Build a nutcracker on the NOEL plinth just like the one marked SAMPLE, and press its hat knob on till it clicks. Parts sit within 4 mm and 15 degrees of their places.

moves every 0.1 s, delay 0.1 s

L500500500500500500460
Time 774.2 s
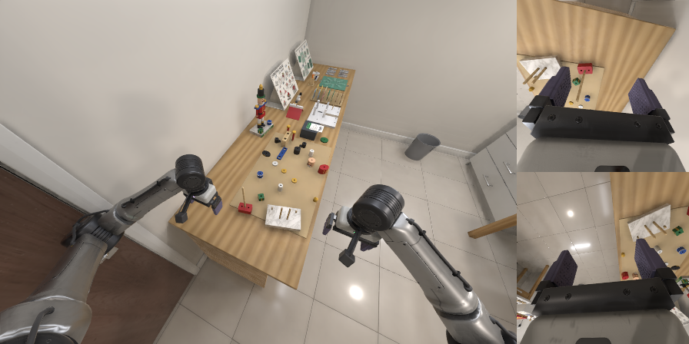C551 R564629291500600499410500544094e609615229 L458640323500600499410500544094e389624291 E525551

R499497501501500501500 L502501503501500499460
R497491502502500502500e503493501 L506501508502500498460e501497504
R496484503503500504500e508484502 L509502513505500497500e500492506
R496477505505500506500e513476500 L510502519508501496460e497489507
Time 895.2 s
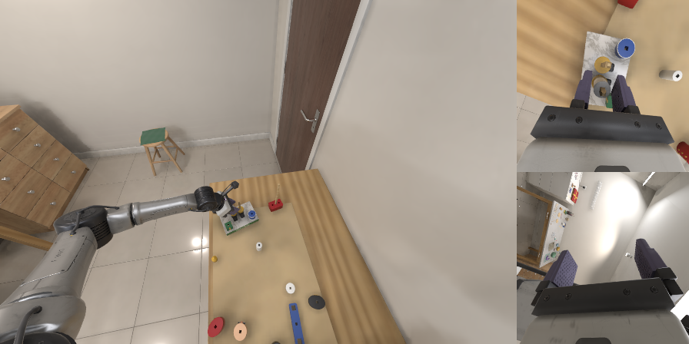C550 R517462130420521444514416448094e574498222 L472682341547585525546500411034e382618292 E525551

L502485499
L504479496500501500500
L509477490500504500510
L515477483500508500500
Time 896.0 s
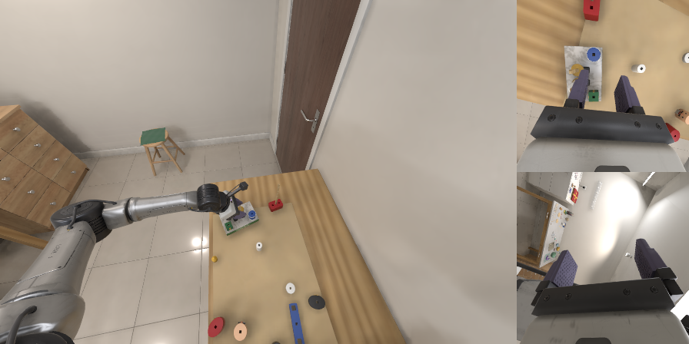C550 R517462130420521444514416448094e574498222 L483666328551584517530501405044e382614295 E525551

L528514467500513500500
L525523468500513500500
L521527471500512500500e518515501
L519527475500512500500
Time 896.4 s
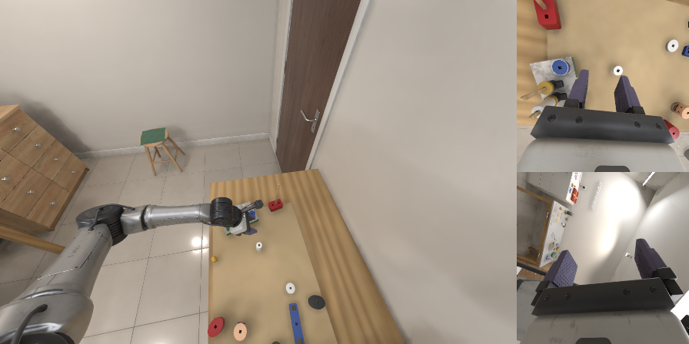C550 R517462130420521444514416448094e574498222 L495674313553585506511500401044e390621296 E525551

L516524480500510500500
L513522484500508500500
L509516489500506500500
L506510493500504500500
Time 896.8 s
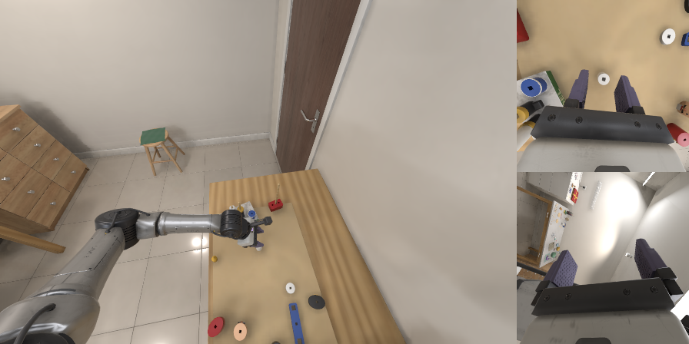C550 R517462130420521444514416448094e574498222 L501684305553585499496501400044e397627296 E525551

L504506496
L502504498500501500500
hold
hold
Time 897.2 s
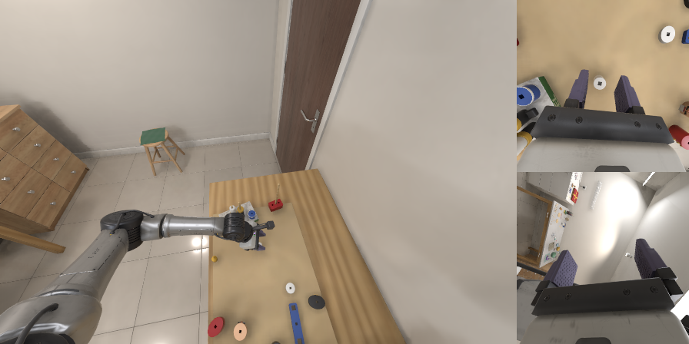C550 R517462130420521444514416448094e574498222 L503686303553585497493501400044e399628295 E525551

hold
hold
L500506500500499500500
L500512500
L499518500499498500500
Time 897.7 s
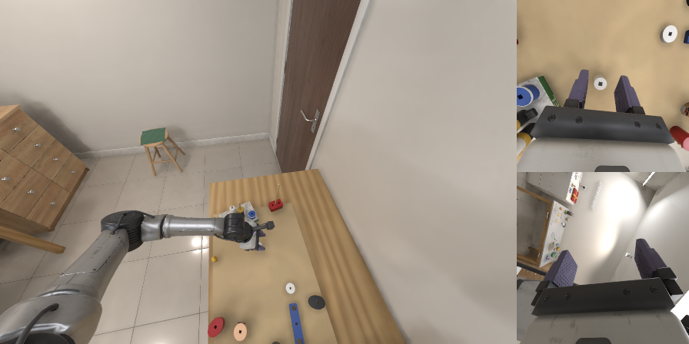C550 R517462130420521444514416448094e574498222 L503688304553585497494501400044e400629295 E525551

L499521501
L500520501
L501517500
L500511500
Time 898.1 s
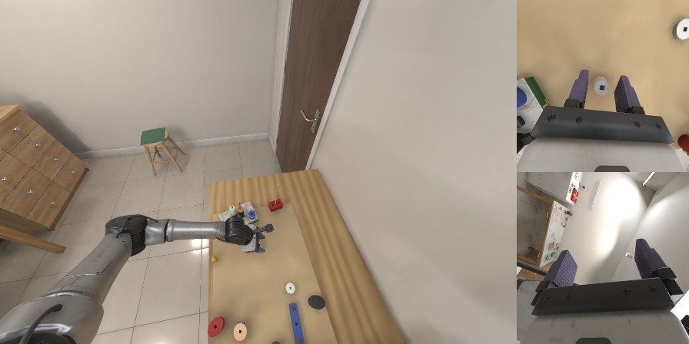C550 R517462130420521444514416448094e574498222 L503697304553585497496500400044e401632293 E525551

L499506500
L500503500
hold
hold
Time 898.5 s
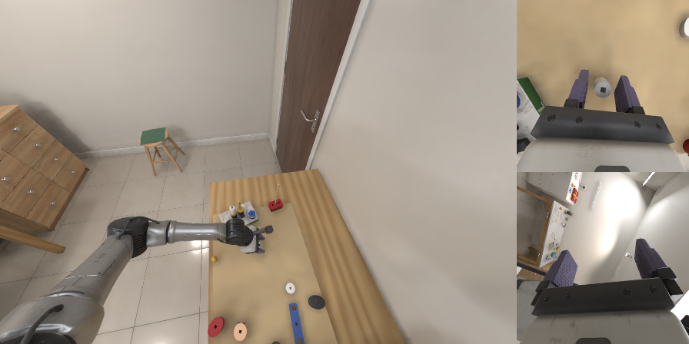C550 R517462130420521444514416448094e574498222 L503699304553585497496500400044e402633292 E525551

L500500500500500500476
hold
hold
hold
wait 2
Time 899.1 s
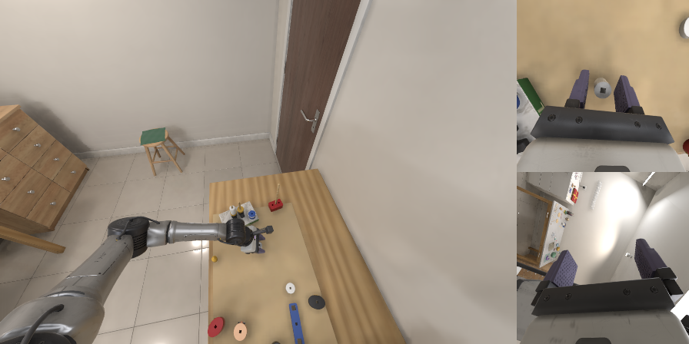C550 R517462130420521444514416448094e574498222 L503699304553585497496500400038e402633292 E525551

hold
hold
L499499500
L498494500
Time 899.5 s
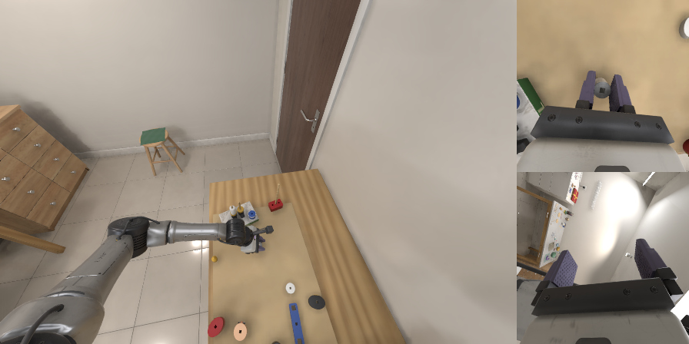C550 R517462130420521444514416448094e574498222 L503699304553585497496500400025e402633292 E525551

L497488502500499500500
L495481507500497500500
L493478512500495500500
L492480513500495500500
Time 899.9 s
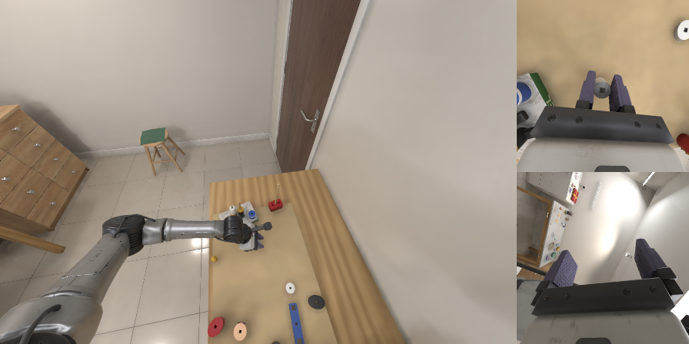C550 R517462130420521444514416448094e574498222 L501693306553585499499500400025e400631293 E525551

L493485510500496500500
L496492505
L499497501
hold
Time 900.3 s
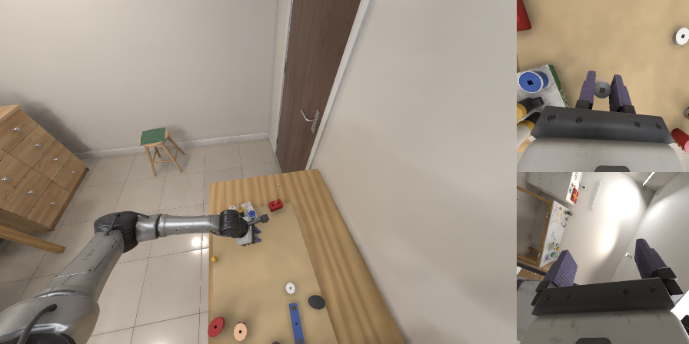C550 R517462130420521444514416448094e574498222 L498688309553585502504500400025e396628294 E525551

hold
L496493506500497500500
L492485514500495500500
L487479522500493500500
L484474528500491500500
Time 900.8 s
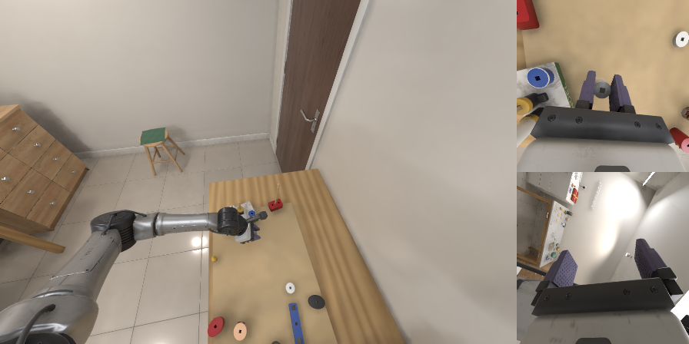C550 R517462130420521444514416448094e574498222 L497684312553585504507500400025e394626294 E525551

L480469531500489500500e483477506
L476467532500488500500
L474466534500489500500
L475467534500489500500
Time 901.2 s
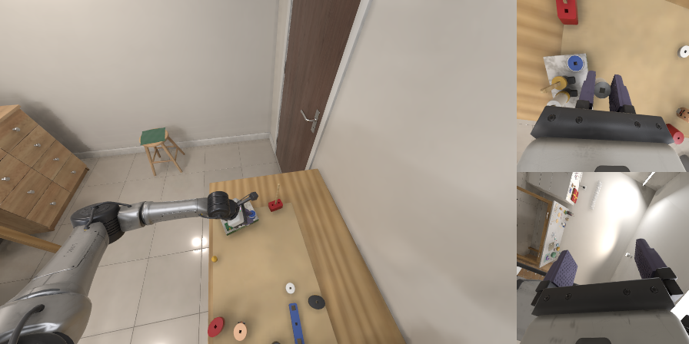C550 R517462130420521444514416448094e574498222 L488671325552585512523500403025e387617296 E525551

L477474531500490500500
L480484526500491500500
L486497519501493500500
L491506514501495500500
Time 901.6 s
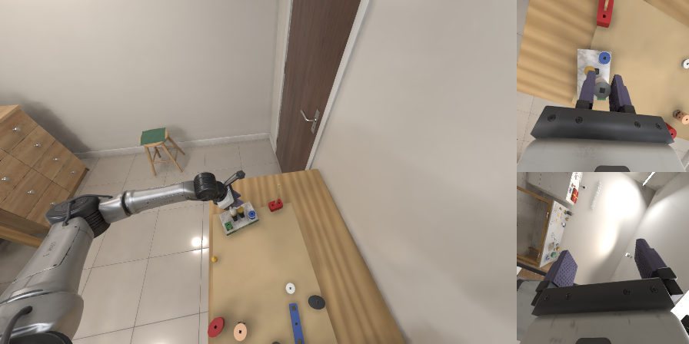C550 R517462130420521444514416448094e574498222 L478660338550585520538500407025e381610297 E525551

L497508507500497500500
L499506503
hold
L501502500
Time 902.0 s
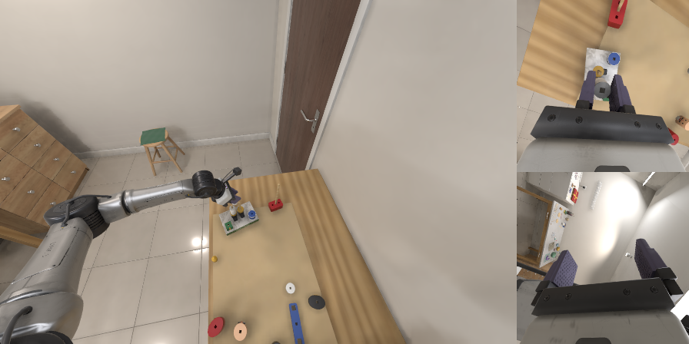C550 R517462130420521444514416448094e574498222 L476663342549584523542500409025e381610296 E525551

hold
hold
hold
L502499501500499500500
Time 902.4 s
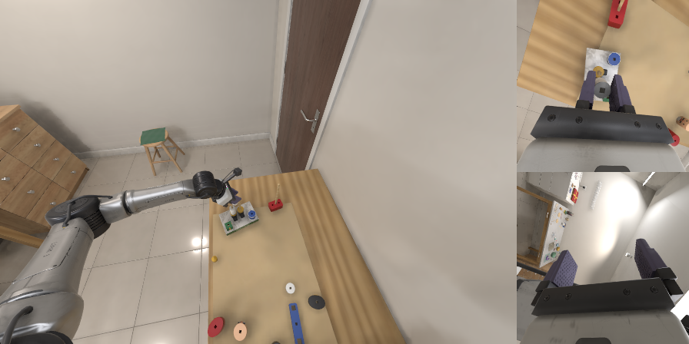C550 R517462130420521444514416448094e574498222 L476663342548584523542500409025e382611296 E525551

L505499502500498500500
L508500504
L509502505500499500500
L507502504500498500500
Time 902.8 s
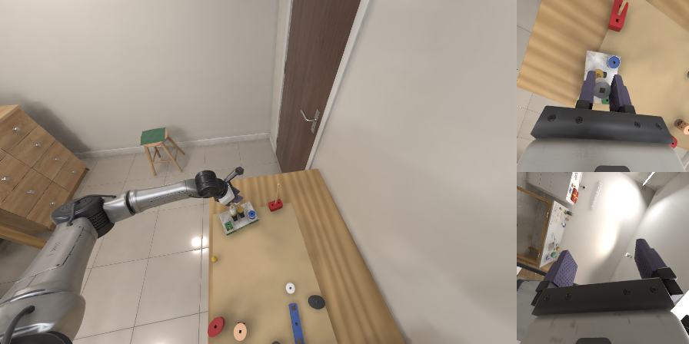C550 R517462130420521444514416448094e574498222 L478663344548584524544500410025e383612297 E525551

L505502502
L503502501
L502503500
L500504500
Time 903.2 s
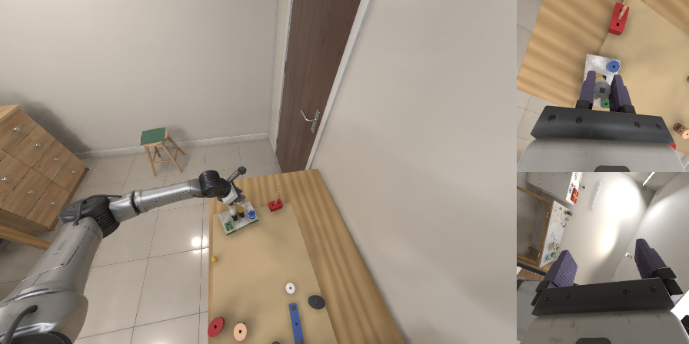C550 R517462130420521444514416448094e574498222 L481664345548584524546500411025e386613298 E525551

L500506500
L500506500
L500506500
hold
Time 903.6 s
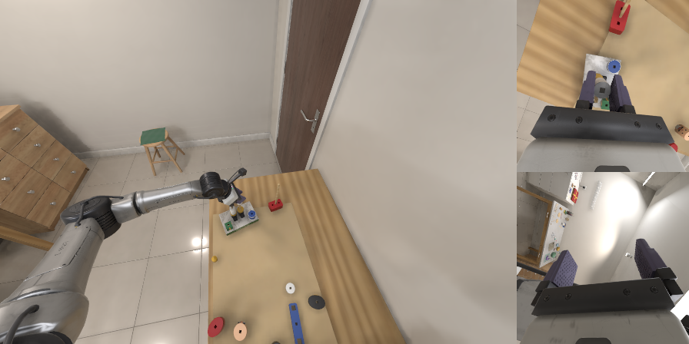C550 R517462130420521444514416448094e574498222 L480666345548585524546500411025e386614298 E525551

hold
hold
hold
L501505499
L501510499
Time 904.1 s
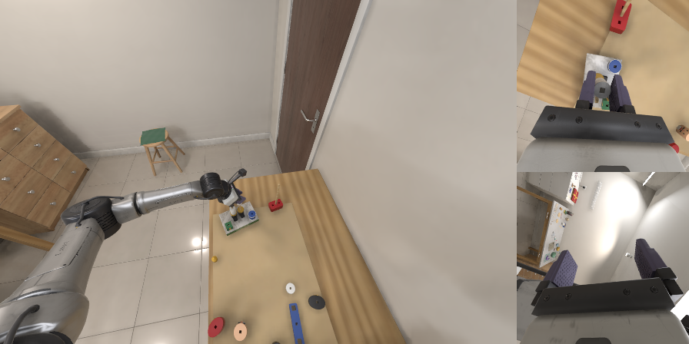C550 R517462130420521444514416448094e574498222 L480667345547585525546500411025e387614298 E525551

L500517499
L500521500
L500523500
L500522500
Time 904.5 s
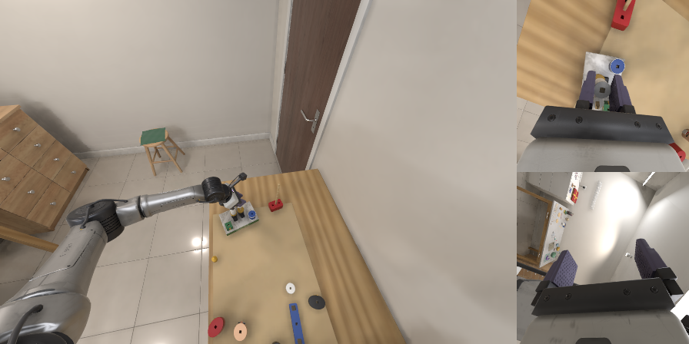C550 R517462130420521444514416448094e574498222 L480675345547585524546500411025e388617297 E525551

L500519500
L499513501
L499508501
L500504500
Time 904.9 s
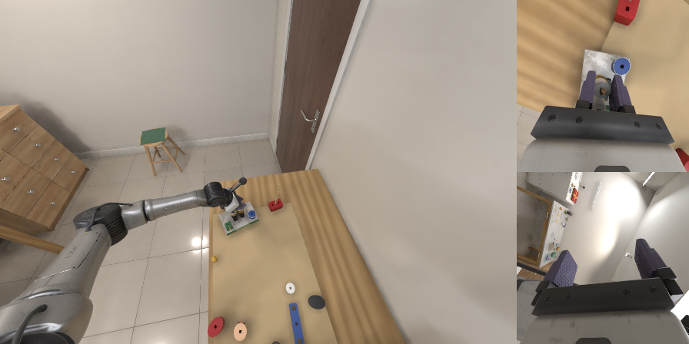C550 R517462130420521444514416448094e574498222 L480682345548584524546500411025e389620296 E525551

L500502500
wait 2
L500500500500500500515
L500500500500500500509
hold
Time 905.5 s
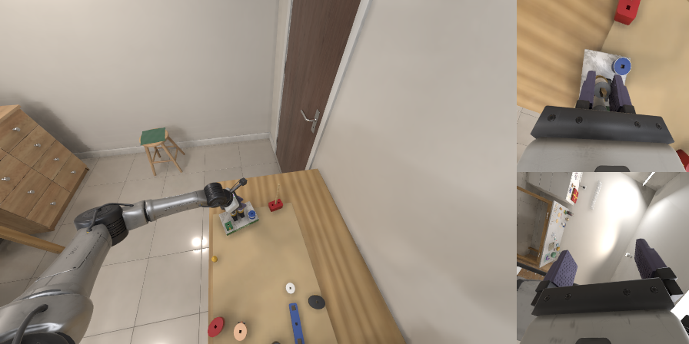C550 R517462130420521444514416448094e574498222 L480683345548584524546500411025e390621295 E525551

hold
hold
hold
L500497499
L500493499
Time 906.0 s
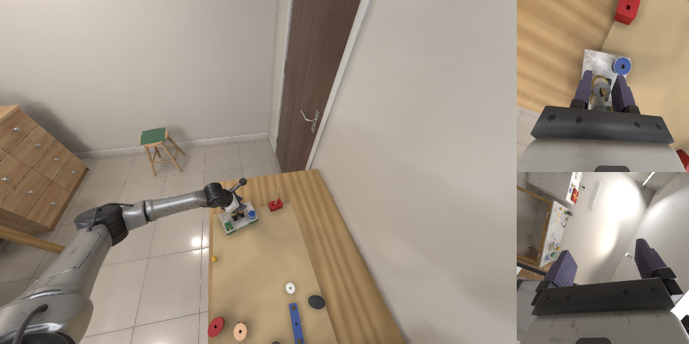C550 R517462130420521444514416448094e574498222 L480683345548584524546500411034e390621295 E525551

L502486500
L505479500500500501500e500490507
L509472502499501503500
L513467503497502505500
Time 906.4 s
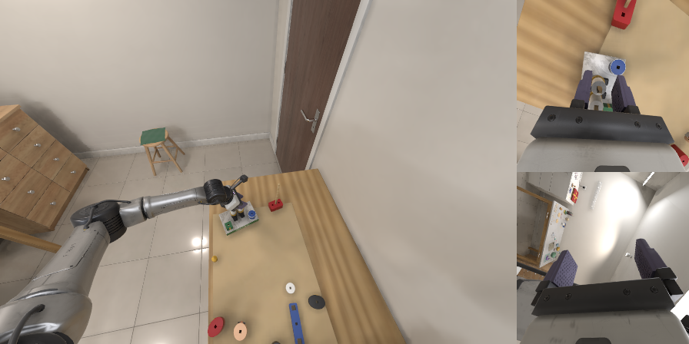C550 R517462130420521444514416448094e574498222 L481675345547585524545500411034e389618297 E525551

L518464504496502507500
L522461506496502509500
L527462508496502509500
L530465508495502509500
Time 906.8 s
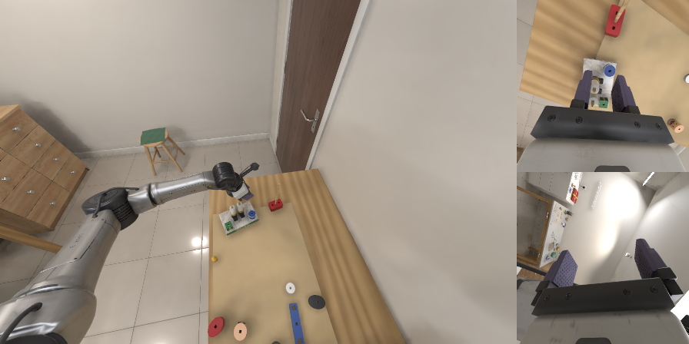C550 R517462130420521444514416448094e574498222 L490659347537591518543501410034e397613304 E525551

L534471508495502509500
L537477510496503509500
L539486510497503509500
L540495509497502508500
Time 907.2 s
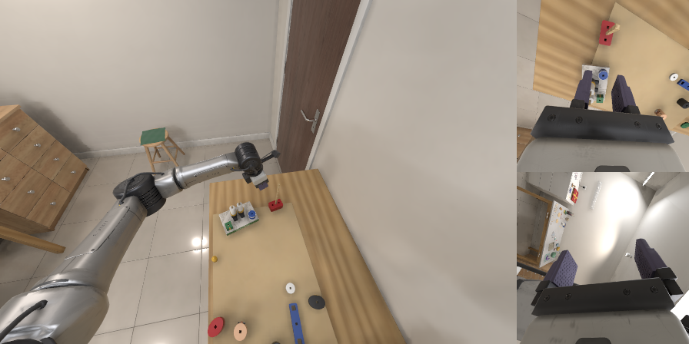C550 R517462130420521444514416448094e574498222 L505647351525596511539500408034e416608313 E525551

L536501508497502507500
L529504507498501506500
L520505505499501504500
L513505503499501503500
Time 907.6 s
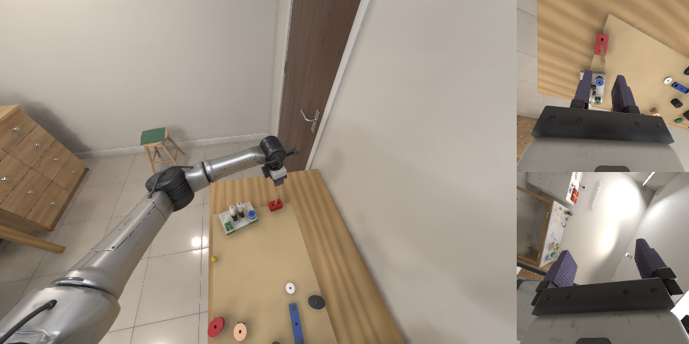C550 R517462130420521444514416448094e574498222 L519647354515599506537500407034e438604316 E525551

L507503502
L503501501
hold
hold
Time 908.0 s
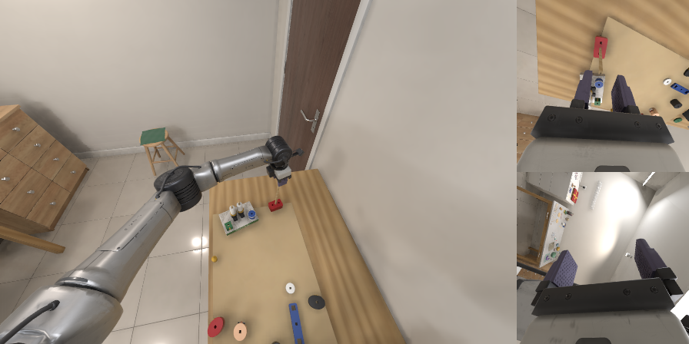C550 R517462130420521444514416448094e574498222 L522649355513599505536500407034e444604316 E525551

hold
hold
L499504501
L499510502500499500500
L499516502
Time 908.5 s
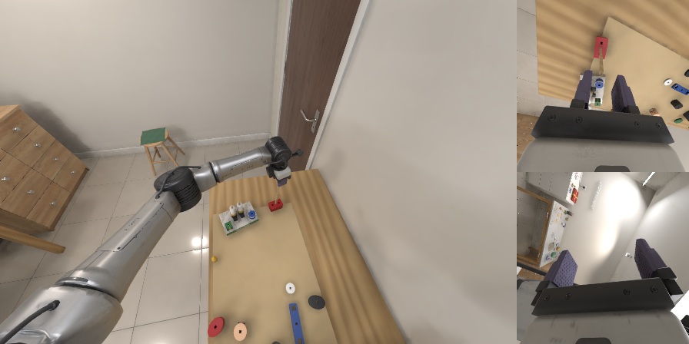C550 R517462130420521444514416448094e574498222 L522650355514599505536500407034e444604316 E525551

L500519502
L500520501
L499517499
L499512499
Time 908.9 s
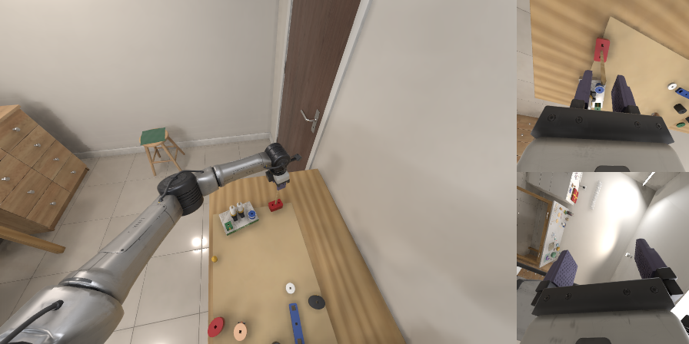C550 R517462130420521444514416448094e574498222 L522658356513599505537500407034e445607314 E525551

L499508500
hold
hold
L500500500500500500466
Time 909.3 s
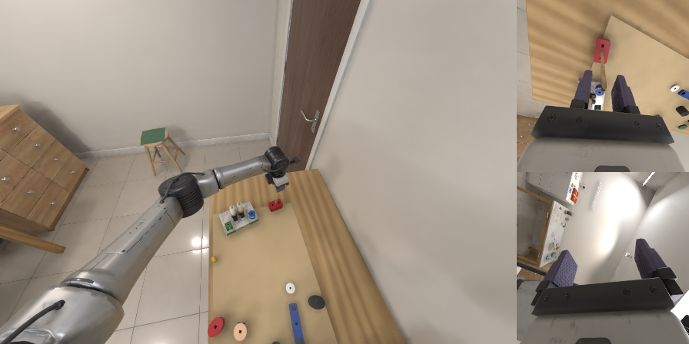C550 R517462130420521444514416448094e574498222 L521661356514599505537500407034e445609314 E525551

hold
hold
hold
hold
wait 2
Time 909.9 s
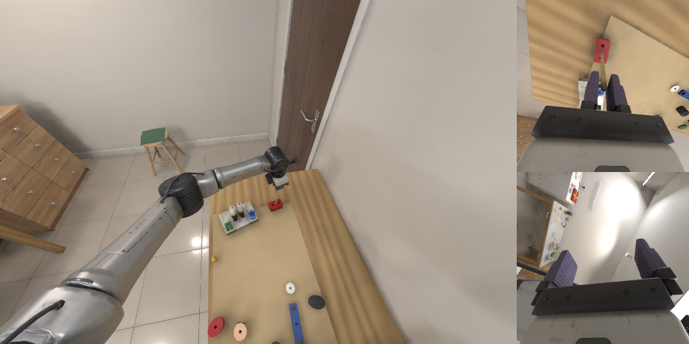C550 R517462130420521444514416448094e574498222 L521661356514599505537500407012e445609314 E525551

hold
L500499500
L499494500
L498488499
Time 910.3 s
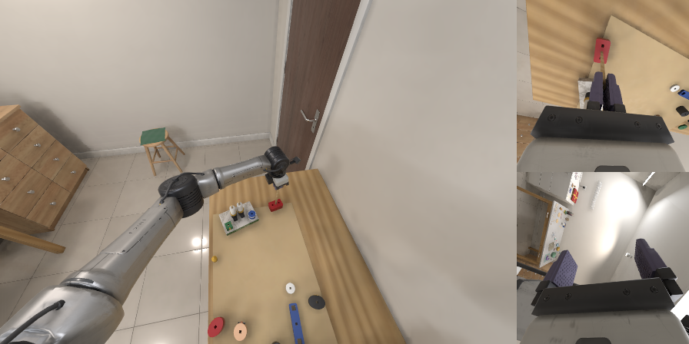C550 R517462130420521444514416448094e574498222 L521661355513599505537500407006e445609314 E525551

L497479499
L495474499
L494475499
L494482499500499500500
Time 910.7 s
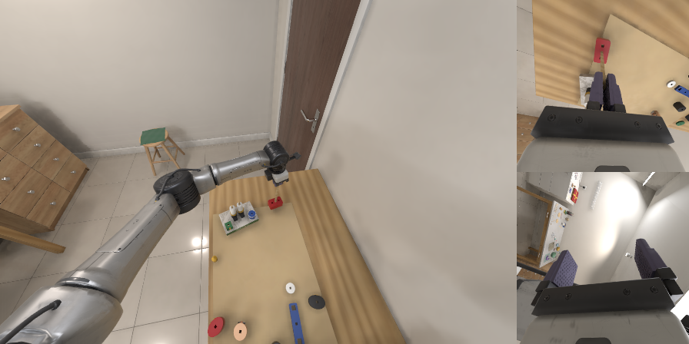C550 R517462130420521444514416448094e574498222 L520653355513599505537500407006e442606315 E525551

L496491499
hold
L500499500
hold
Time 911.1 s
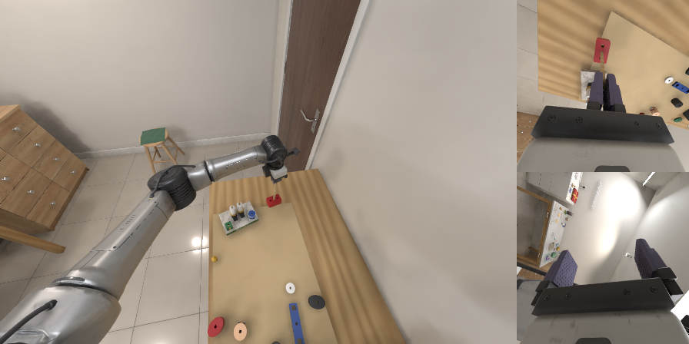C550 R517462130420521444514416448094e574498222 L518648355513599506538500407006e439604316 E525551

L500498500
L495490500
L489481498
L482473495500499500500
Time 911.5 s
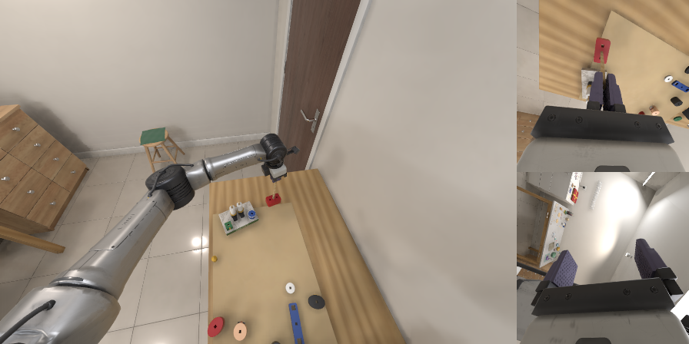C550 R517462130420521444514416448094e573498222 L517645355513599506538500407006e438603316 E525551

L476468492
L468465489500499500500
L461465488500498500500
L454470487
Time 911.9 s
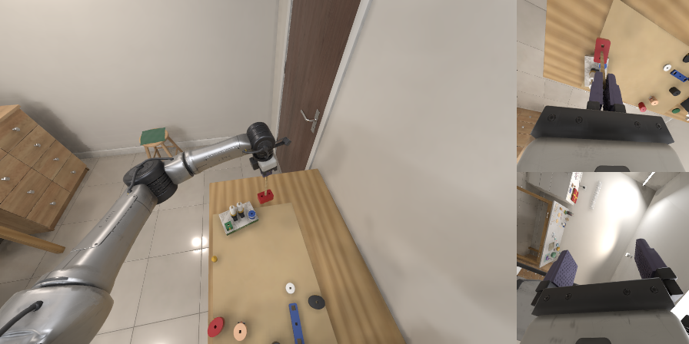C550 R517462130420521444514416448094e573498222 L505630351514599507539501408006e427598318 E525551

L451477487499499500500
L450489484499499501500
L450498482499498501500
L455503484
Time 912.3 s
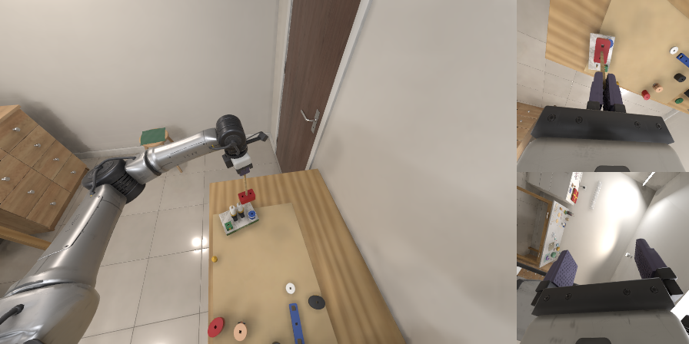C550 R517462130420521444514416448094e574498222 L483622344513599507541501409006e406594315 E525551

L462505489
L473506492500499500500
L481505494
L489503497
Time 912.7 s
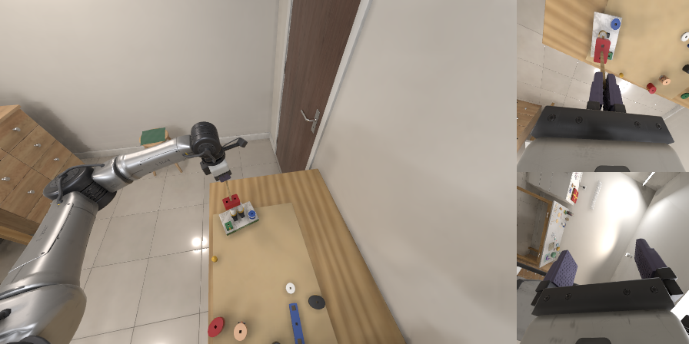C550 R517462130420521444514416448094e574498222 L469624339513599507543501410006e390593308 E525551

L494501498
hold
hold
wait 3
L504499502
